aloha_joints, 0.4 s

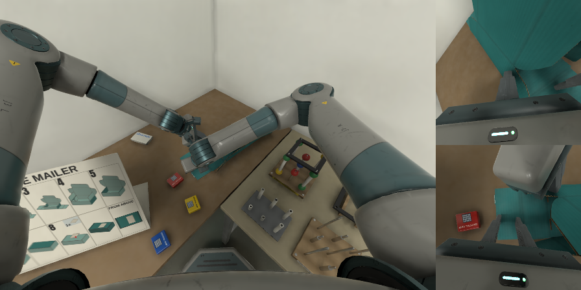R joints 83 10 -111 116 -133 72 -88, 515 79 18, 39 19 -90, 44 -90 0, 41. L joints 105 21 -141 104 -142 13 -140, 651 32 47, 33 -50 -80, -94 -14 -31, 0. Torso joints 757. Base. Head -2 50. Camera 127 -2 628, 64 -2 -77, -4 -100 0
[1.825, 0.363, -2.469, 1.810, -2.480, 0.221, -2.438, 0.00, 1.452, 0.166, -1.944, 2.016, -2.324, 1.258, -1.536, 0.32, 0.757, 0.000, 0.000, 0.000, -0.036, 0.872]

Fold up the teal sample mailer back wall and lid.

[1.812, 0.311, -2.482, 1.784, -2.369, 0.242, -2.458, 0.00, 1.440, 0.162, -1.965, 1.987, -2.343, 1.226, -1.542, 0.32, 0.755, 0.000, 0.000, 0.000, -0.035, 0.871]
